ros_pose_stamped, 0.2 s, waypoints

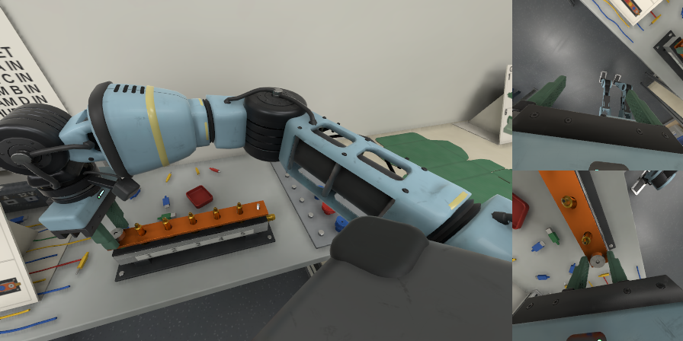R 526 15 104, 0 0 -100, -82 57 0, 34. L 399 290 291, 0 0 -100, 0 -100 0, 110. Base. Head -40 40. Camera 190 -55 441, 59 -49 -64, -64 -77 0
right_pose: {position: {x: 0.5264, y: 0.0148, z: 0.1045}, orientation: {x: 0.465, y: -0.886, z: 0.000, w: 0.001}}
right_gripper: {position: 0.0340}
left_pose: {position: {x: 0.3992, y: 0.2900, z: 0.2914}, orientation: {x: 1.000, y: 0.001, z: 0.000, w: 0.000}}
left_gripper: {position: 0.1100}
base: {forward: 0.0000, left: 0.0000, turn_left: 0.000}
head: {pan: -0.696, tilt: 0.698}

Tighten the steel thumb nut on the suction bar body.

right_pose: {position: {x: 0.5264, y: 0.0147, z: 0.1048}, orientation: {x: 0.658, y: -0.753, z: 0.001, w: 0.001}}
left_pose: {position: {x: 0.3993, y: 0.2901, z: 0.2914}, orientation: {x: 1.000, y: 0.001, z: 0.000, w: 0.000}}
base: {forward: 0.0000, left: 0.0001, turn_left: 0.000}
